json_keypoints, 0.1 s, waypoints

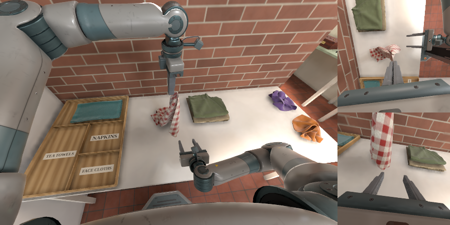R 427 -148 923, 83 0 -56, 0 -100 0, 70. L 540 -67 1219, 3 1 -100, -99 -12 -3, 2. Base. Head -7 51. Camera 131 -10 1576, 63 -7 -78, -11 -99 0
{"right": {"points": [327.7, -148.4, 990.7, 426.8, -103.2, 923.2, 427.1, -193.1, 923.4]}, "left": {"points": [536.4, -67.3, 1338.8, 528.6, -67.8, 1218.6, 550.5, -65.2, 1219.2]}, "base": [0.0, 0.0, 0.000], "head": [-0.114, 0.884]}

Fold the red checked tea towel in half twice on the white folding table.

{"right": {"points": [323.6, -147.8, 990.6, 421.7, -102.7, 921.5, 421.8, -192.6, 921.6]}, "left": {"points": [532.6, -65.6, 1335.4, 522.3, -66.7, 1215.4, 543.1, -63.8, 1215.5]}, "base": [0.6, 0.1, 0.000]}
